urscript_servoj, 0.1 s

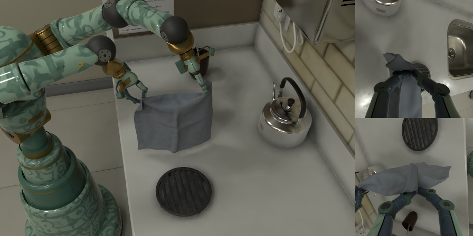R joints 129 5 -103 68 112 -70 -150, 480 86 267, 38 27 -88, -74 -48 -47, 0, tips 0 -2 97, 0 8 97. L joints 127 26 -116 50 -73 70 -23, 594 202 270, 53 1 -85, 61 -70 37, 0, tips 0 3 97, 0 -8 97. Torso joints 371. Camera 899 -394 868, -37 57 -73, 84 54 0
servoj([2.2504, 0.0912, -1.7946, 1.1930, 1.9606, -1.2165, -2.6260]) # right
rq_move(255) # right
set_thumb([0.000, -0.002, 0.097]) # right
set_index([0.000, 0.008, 0.097]) # right
servoj([2.2113, 0.4501, -2.0265, 0.8806, -1.2752, 1.2261, -0.3992]) # left
rq_move(255) # left
set_thumb([0.000, 0.003, 0.097]) # left
set_index([0.000, -0.008, 0.097]) # left
set_torso([0.371])

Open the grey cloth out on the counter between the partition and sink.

set_thumb([0.000, 0.014, 0.087]) # right
set_index([0.000, -0.015, 0.084]) # right
servoj([2.2097, 0.4479, -2.0258, 0.8753, -1.2746, 1.2258, -0.4009]) # left
rq_move(254) # left
set_thumb([0.000, -0.014, 0.087]) # left
set_index([0.000, 0.016, 0.083]) # left
